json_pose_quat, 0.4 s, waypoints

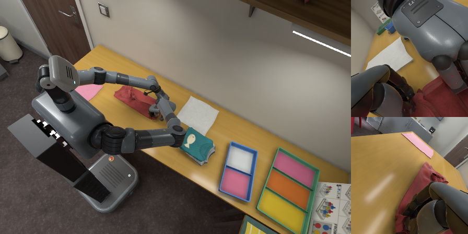R 496 -82 843, 0 0 -100, -17 99 0, 0, tips 16 46 120, 25 59 125, 6 59 124, -13 54 121. L 612 -64 843, 0 0 -100, -21 98 0, 0, tips 18 -45 120, 25 -60 125, 6 -59 124, -13 -53 121. Base. Camera -64 -559 2115, 45 24 -86, 63 -77 11
{"right": {"position": [0.496, -0.082, 0.843], "rotation": [0.001, 0.086, -0.996, -0.001], "gripper": 0.000, "thumb": [0.016, 0.046, 0.120], "index": [0.025, 0.059, 0.125], "middle": [0.006, 0.059, 0.124], "ring": [-0.013, 0.054, 0.121]}, "left": {"position": [0.612, -0.064, 0.843], "rotation": [0.000, 0.107, -0.994, 0.001], "gripper": 0.000, "thumb": [0.018, -0.045, 0.120], "index": [0.025, -0.060, 0.125], "middle": [0.006, -0.059, 0.124], "ring": [-0.013, -0.053, 0.121]}, "base": [0.000, 0.000, 0.000]}

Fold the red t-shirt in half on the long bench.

{"right": {"position": [0.496, -0.074, 0.874], "rotation": [0.002, 0.086, -0.996, 0.005], "thumb": [0.022, 0.071, 0.106], "index": [0.023, 0.037, 0.114], "middle": [0.006, 0.048, 0.120], "ring": [-0.013, 0.053, 0.121]}, "left": {"position": [0.611, -0.056, 0.875], "rotation": [-0.002, 0.103, -0.995, 0.008], "thumb": [0.022, -0.071, 0.105], "index": [0.023, -0.037, 0.115], "middle": [0.006, -0.048, 0.119]}}
